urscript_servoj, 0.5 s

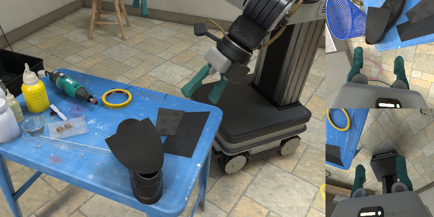R joints -17 39 4 86 -3 55 22, 505 -18 728, 0 0 -100, 0 -100 0, 72. L joints 64 52 38 84 -8 30 -119, 539 466 715, 52 -7 -85, -84 -18 -51, 72. Torso joints 435. Camera 800 888 1051, -31 -73 -61, -93 38 1
servoj([-0.2955, 0.6768, 0.0685, 1.5075, -0.0525, 0.9599, 0.3785]) # right
rq_move(0) # right
servoj([1.1234, 0.9074, 0.6587, 1.4597, -0.1411, 0.5221, -2.0755]) # left
rq_move(0) # left
set_torso([0.435])

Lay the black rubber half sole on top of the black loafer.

servoj([-0.2956, 0.6762, 0.0684, 1.5085, -0.0527, 0.9587, 0.3786]) # right
servoj([1.1439, 0.8841, 0.6711, 1.4820, -0.1346, 0.5329, -2.0803]) # left
